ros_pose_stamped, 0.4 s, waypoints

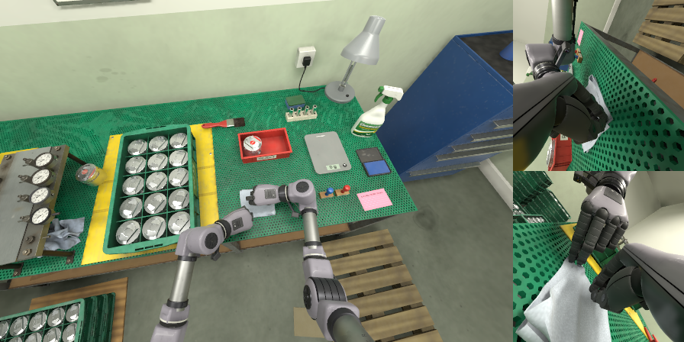R 452 51 25, 16 53 -83, -33 82 46, 0, tips 14 43 123, 21 52 126, 5 50 125, -12 44 55, -28 41 49. L 383 78 22, 52 9 -85, -27 96 -6, 0, tips 14 -44 121, 21 -53 126, 5 -51 126, -12 -41 60, -27 -39 55. Base. Head 6 63. Camera 222 7 766, 44 5 -89, 11 -99 0
right_pose: {position: {x: 0.4518, y: 0.0511, z: 0.0249}, orientation: {x: -0.138, y: 0.947, z: 0.262, w: 0.125}}
right_gripper: {position: 0.0000}
right_thumb: {thumb_x: 0.0139, thumb_y: 0.0433, thumb_z: 0.1227}
right_index: {index_x: 0.0208, index_y: 0.0518, index_z: 0.1256}
right_middle: {middle_x: 0.0050, middle_y: 0.0500, middle_z: 0.1251}
right_ring: {ring_x: -0.0119, ring_y: 0.0436, ring_z: 0.0545}
right_little: {little_x: -0.0280, little_y: 0.0414, little_z: 0.0492}
left_pose: {position: {x: 0.3829, y: 0.0783, z: 0.0224}, orientation: {x: -0.137, y: 0.952, z: 0.008, w: 0.272}}
left_gripper: {position: 0.0000}
left_thumb: {thumb_x: 0.0142, thumb_y: -0.0438, thumb_z: 0.1213}
left_index: {index_x: 0.0209, index_y: -0.0530, index_z: 0.1262}
left_middle: {middle_x: 0.0050, middle_y: -0.0511, middle_z: 0.1259}
left_ring: {ring_x: -0.0115, ring_y: -0.0411, ring_z: 0.0602}
left_little: {little_x: -0.0274, little_y: -0.0387, little_z: 0.0548}
base: {forward: 0.0000, left: 0.0000, turn_left: 0.000}
head: {pan: 0.113, tilt: 1.108}

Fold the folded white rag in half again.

right_pose: {position: {x: 0.4527, y: 0.0522, z: 0.0199}, orientation: {x: -0.138, y: 0.947, z: 0.262, w: 0.126}}
right_gripper: {position: 0.0003}
right_thumb: {thumb_x: 0.0138, thumb_y: 0.0430, thumb_z: 0.1227}
right_index: {index_x: 0.0207, index_y: 0.0502, index_z: 0.1255}
right_middle: {middle_x: 0.0050, middle_y: 0.0504, middle_z: 0.1257}
right_ring: {ring_x: -0.0119, ring_y: 0.0416, ring_z: 0.0587}
right_little: {little_x: -0.0270, little_y: 0.0392, little_z: 0.0534}
left_pose: {position: {x: 0.3833, y: 0.0784, z: 0.0164}, orientation: {x: -0.139, y: 0.951, z: 0.006, w: 0.276}}
left_thumb: {thumb_x: 0.0202, thumb_y: -0.0770, thumb_z: 0.1034}
left_index: {index_x: 0.0188, index_y: -0.0293, index_z: 0.1151}
left_middle: {middle_x: 0.0050, middle_y: -0.0314, middle_z: 0.1139}
left_ring: {ring_x: -0.0115, ring_y: -0.0421, ring_z: 0.0584}
left_little: {little_x: -0.0274, little_y: -0.0397, little_z: 0.0528}
base: {forward: -0.0001, left: 0.0000, turn_left: 0.000}
